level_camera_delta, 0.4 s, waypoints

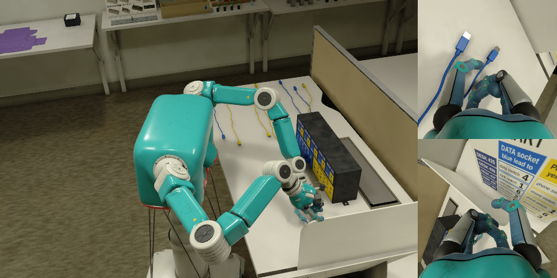R 285 989 959, 64 77 -8, -76 64 9, 0, tips 0 15 98, 19 0 123, 0 -15 76, -18 0 123. L 316 1264 1207, 20 77 -61, 24 -64 -73, 0, tips 0 -16 97, 18 0 123, 0 16 73, -18 0 123. Base. Camera 2014, -4 58 81, 100 7 0

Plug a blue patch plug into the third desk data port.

R500500500500501501500t500508487i500500500m500498504r500500500 L504511482500499500500t500493488i500500500m500501505r500500499 B500500499
